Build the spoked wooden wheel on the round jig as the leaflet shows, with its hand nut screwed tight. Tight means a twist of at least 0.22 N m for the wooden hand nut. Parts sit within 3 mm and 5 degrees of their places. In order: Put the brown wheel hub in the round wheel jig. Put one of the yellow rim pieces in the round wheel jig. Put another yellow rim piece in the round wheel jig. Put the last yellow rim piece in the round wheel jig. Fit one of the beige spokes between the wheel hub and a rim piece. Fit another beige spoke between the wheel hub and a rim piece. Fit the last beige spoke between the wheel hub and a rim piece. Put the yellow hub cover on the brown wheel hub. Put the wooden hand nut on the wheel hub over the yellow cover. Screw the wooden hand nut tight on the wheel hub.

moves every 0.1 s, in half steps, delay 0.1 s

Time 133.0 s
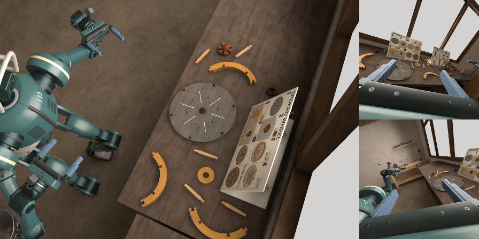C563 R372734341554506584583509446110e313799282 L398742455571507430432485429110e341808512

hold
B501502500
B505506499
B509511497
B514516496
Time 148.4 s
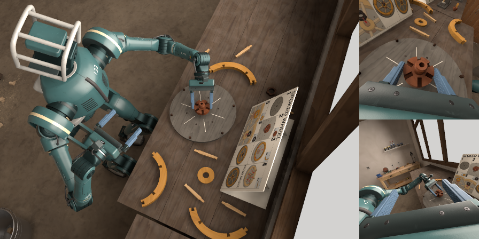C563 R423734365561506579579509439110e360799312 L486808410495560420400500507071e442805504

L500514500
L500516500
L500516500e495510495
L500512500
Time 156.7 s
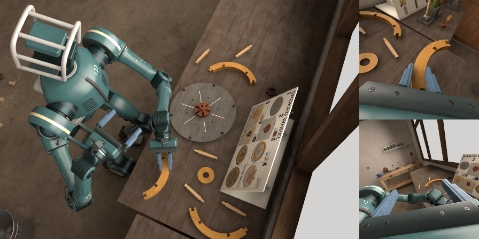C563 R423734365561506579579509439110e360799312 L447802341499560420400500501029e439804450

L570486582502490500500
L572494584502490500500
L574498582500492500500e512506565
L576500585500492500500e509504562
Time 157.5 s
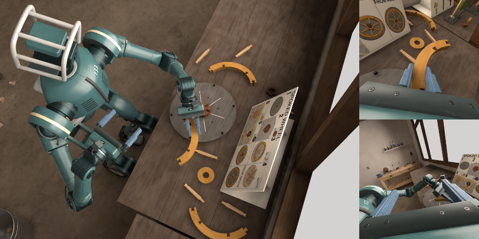C563 R423734365561506579579509439110e360799312 L479800377510562422401500488029e447804477

L576500585500490500500
L576498585500490500500
L576498585500490500500
L574502582500490500500
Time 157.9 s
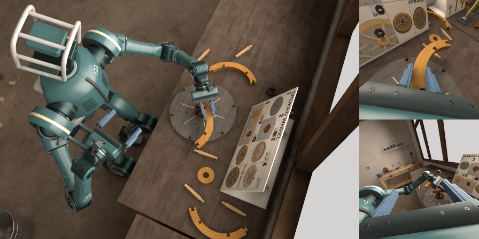C563 R423734365561506579579509439110e360799312 L496800396515562423402500481029e448802489

L574506582500490500500e497492530
L569516575500492500500
L561528566500492500500
L545528549
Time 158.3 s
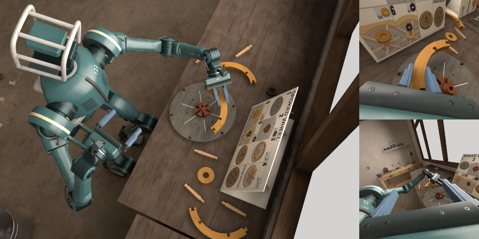C563 R423734365561506579579509439110e360799312 L512802412520562424403499474029e447800496

L527522533500496498500
L512512514
L503504505
L500500500
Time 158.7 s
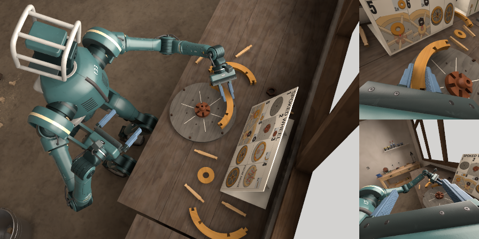C563 R423734365561506579579509439110e360799312 L517806419522562424404500472029e447800499

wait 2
L500506500
L500512500
L498518500
L498518500
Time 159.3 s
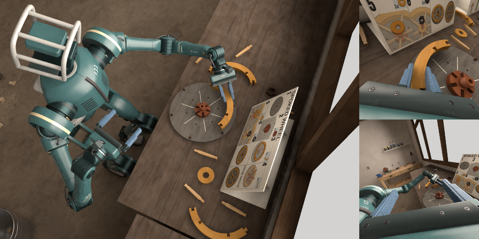C563 R423734365561506579579509439110e360799312 L517808419522562425404500472029e446800499

L498518500
L500518500
L500516500
L500512500
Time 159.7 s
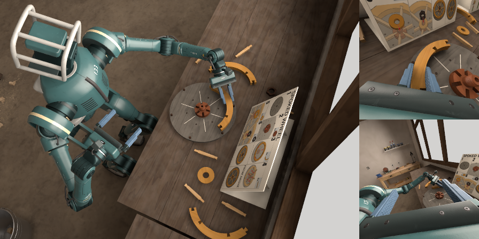C563 R423734365561506579579509439110e360799312 L517812419522562425404500472029e445802499

L500510500
L500506500
L500504500
L500504500
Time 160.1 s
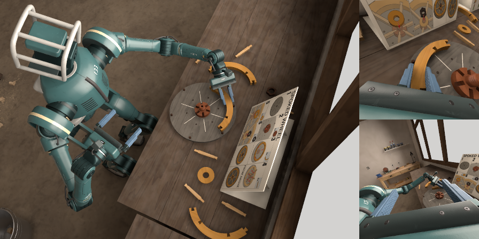C563 R423734365561506579579509439110e360799312 L517814418522562424404500472029e445803499

hold
hold
L500504500500500500517
hold
hold
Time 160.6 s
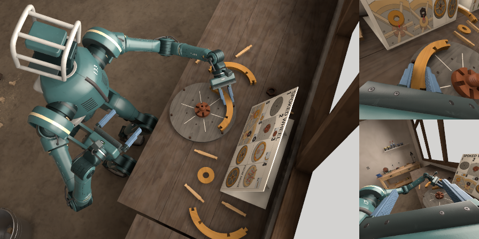C563 R423734365561506579579509439110e360799312 L517814418523561424404500472031e445803499

hold
hold
hold
L500492498
L500478498
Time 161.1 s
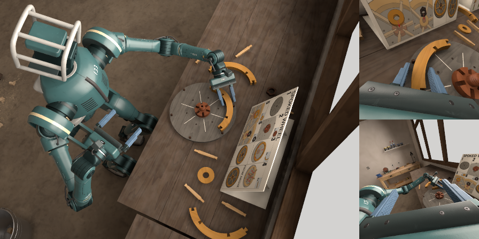C563 R423734365561506579579509439110e360799312 L517815419523561424404500472046e445803499

L500460500
L500440502
L500440500
L500458500
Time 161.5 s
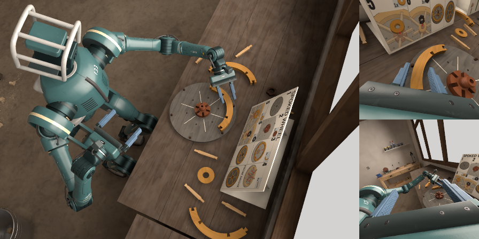C563 R423734365561506579579509439110e360799312 L517806418522561424404500472046e446800499

L502482500
L502494500
hold
hold
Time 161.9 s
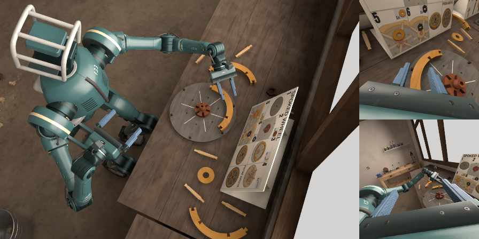C563 R423734365561506579579509439110e360799312 L517801418522561424404500472046e448797499

hold
Le505478521
L500498500e507462535
L501498504e506456537
Le505456533
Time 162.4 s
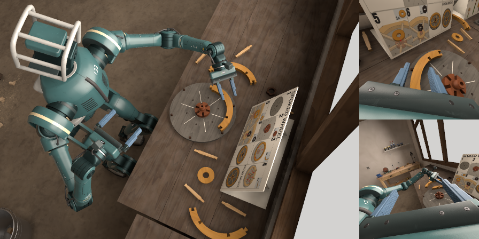C563 R423734365561506579579509439110e360799312 L517801418522561424404500472046e449793503

L502500502e506456527
Le504454525
Le505456519
L502498502e501458518
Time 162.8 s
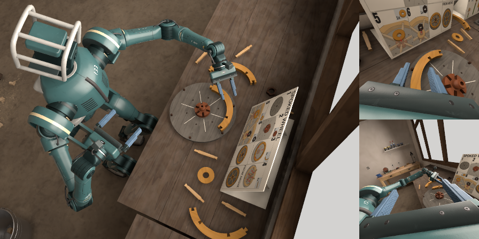C563 R423734365561506579579509439110e360799312 L517801418522561424404500472046e450783509

Le502458514
Le502454512
Le500458510
L500498500500498500500e498462510
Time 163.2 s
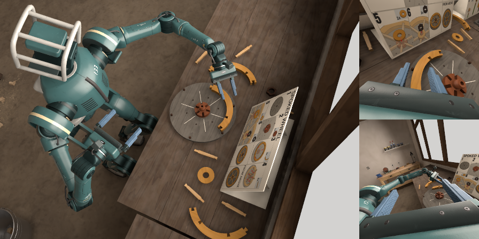C563 R423734365561506579579509439110e360799312 L517801418522561424404500472046e451774512

L500498500e501462504
L500500500500500500500e502460502
Re500502500 Le500460500
Re500502500 Le500462498
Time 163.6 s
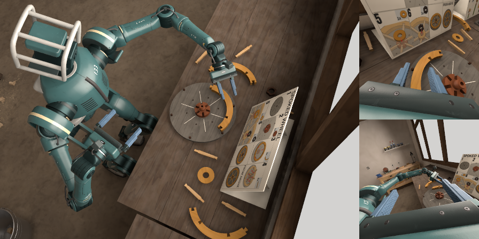C563 R423734365561506579579509439110e360799312 L517801418522561424404500472046e451765513

L500498500e501464496
Le499462496
L500498500e499462494
L502498500e499472494
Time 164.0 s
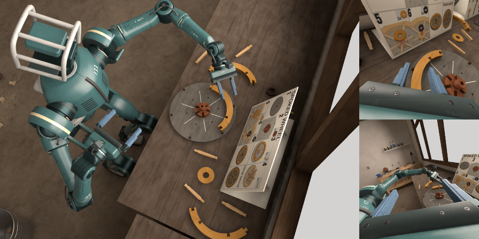C563 R423734365561506579579509439110e360799312 L517801418522561424404500472046e451757512

hold
hold
hold
L506504513500496500504
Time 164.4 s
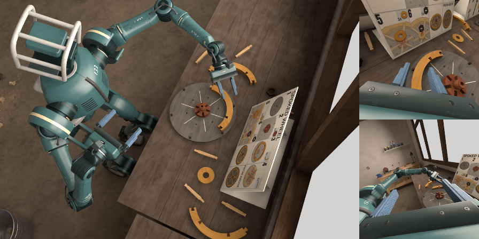C563 R423734365561506579579509439110e360799312 L517801418522561424404500472046e451753511

L515506531500490500500
L526510555500484500500
L537512573498478500500
L546512584498474500500
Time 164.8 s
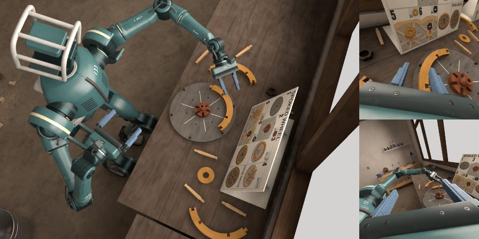C563 R423734365561506579579509439110e360799312 L522802427529561427407500463050e450754514

L547512588500472500500
L547510590500470500500
L547508590498470500500e484498524
L547510588498472498500e487496518
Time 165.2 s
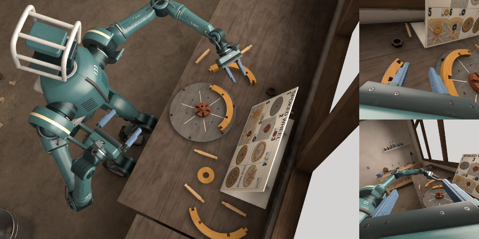C563 R423734365561506579579509439110e360799312 L532805446544561434417499444050e446756521

L540512579500476498500e490502515
L529514559500482500500
L520512540500486500500
L509506518
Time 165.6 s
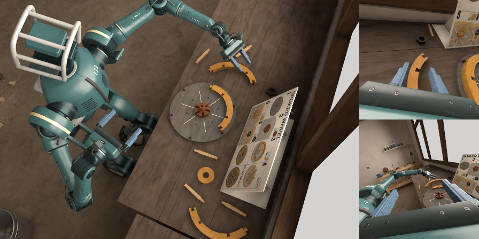C563 R423734365561506579579509439110e360799312 L540807461555560442427499431050e444756525

hold
L500500500
hold
L500502498
L500514498
L498528498
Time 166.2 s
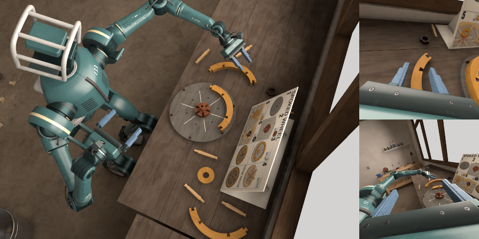C563 R423734365561506579579509439110e360799312 L541808463556560443429500430050e444757525

L498536498
L500536498
L500532500
L500522500
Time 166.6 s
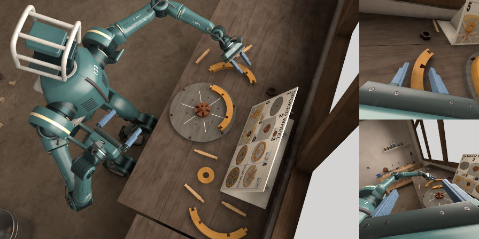C563 R423734365561506579579509439110e360799312 L541815462556560443429499430050e445760524

L500510500
L500506500
hold
hold
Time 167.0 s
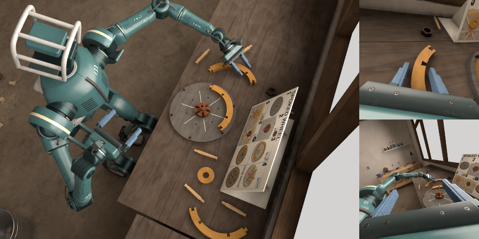C563 R423734365561506579579509439110e360799312 L541818462556560443429500430050e445761524

L500498500500500500460
L500500500500500500460
L500500500500500500460
L500500500500500500465
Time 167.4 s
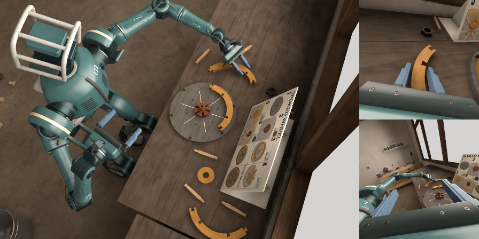C563 R423734365561506579579509439110e360799312 L541818462556560443429500430036e445762524

hold
hold
L500498500
L500488500
L500476502
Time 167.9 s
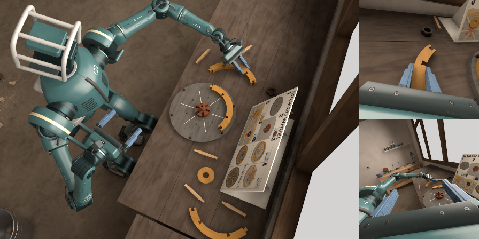C563 R423734365561506579579509439110e360799312 L541818462556560443429500430029e445762524

L500462502
L500456500
L500464498
L500478498
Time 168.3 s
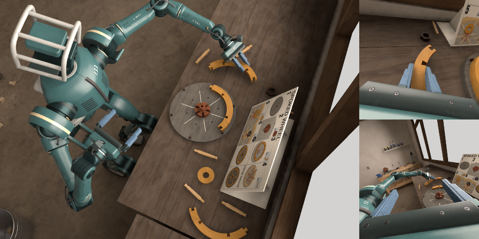C563 R423734365561506579579509439110e360799312 L541811462556560443429500430029e444758525

hold
hold
hold
L488490496498494500500
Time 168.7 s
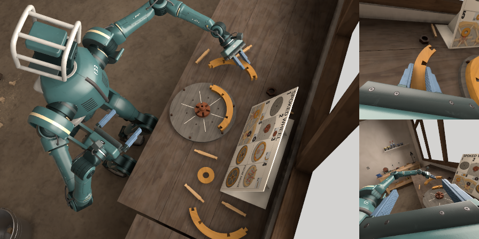C563 R423734365561506579579509439110e360799312 L541808462556560443429500430029e444757525

L477480492500488500500
L471472489500484500500
L468472487500482502500e483448507
L464474486500480502500e483446503
